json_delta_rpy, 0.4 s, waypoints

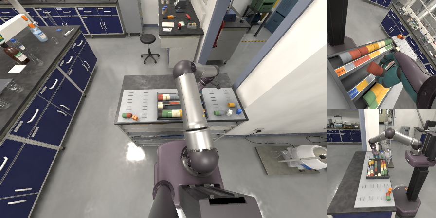R 512 -105 102, 1 -1 -100, -46 89 -1, 29, tips 15 25 124, 24 69 125, 7 70 125, -10 42 56, -22 42 50. Base. Camera 11 151 797, 51 -2 -86, -4 -100 0

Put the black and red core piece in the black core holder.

{"arm": {"position": {"x": -17.4, "y": 118.3, "z": -0.1}, "rotation": {"roll": 0.2, "pitch": 0.7, "yaw": 40.7}, "grip": 0.15, "thumb": {"thumb_x": 2.9, "thumb_y": 29.1, "thumb_z": -10.1}, "index": {"index_x": -2.0, "index_y": -15.5, "index_z": -4.8}, "middle": {"middle_x": -0.9, "middle_y": -15.0, "middle_z": -6.0}, "ring": {"ring_x": -0.2, "ring_y": 0.2, "ring_z": -0.2}, "little": {"little_x": 0.4, "little_y": 0.0, "little_z": -0.1}}}
